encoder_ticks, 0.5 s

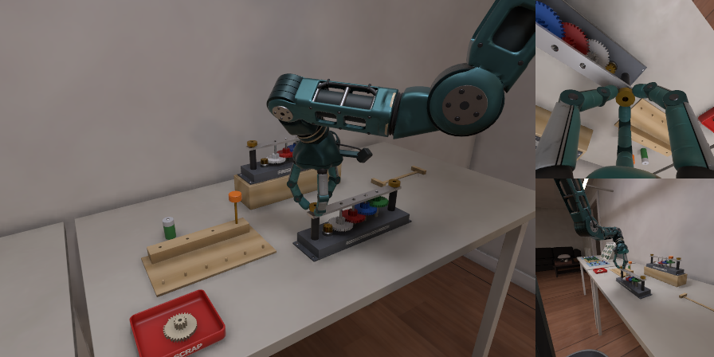R joints -39 16 79 -38 -111 -71, 397 176 908, 0 0 -100, -19 98 0, 24, tips 0 -20 151, 18 11 152, -17 10 151. Torso joints 836. Base. Camera -151 546 1257, 83 -39 -40, -44 -90 -3
1605,2227,2949,1621,780,1242,24,0,-20,151,18,11,152,-17,10,151,836,0,0,2048

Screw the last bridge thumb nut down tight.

1592,2192,2998,1595,862,1110,26,0,-21,150,19,11,151,-18,11,150,836,0,0,2048
